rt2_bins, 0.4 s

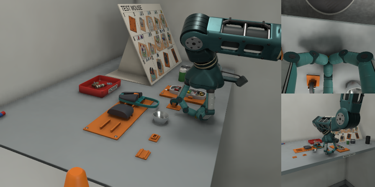R 277 -209 4, 0 0 -100, 90 44 0, 4, tips 0 -9 136, 10 6 137, -9 5 137. Base. Camera 633 317 307, -31 -87 -38, -95 30 8

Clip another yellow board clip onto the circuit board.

0 128 128 131 128 128 128 255 128 128 128 128 128 128 128 128 128 128 128 128
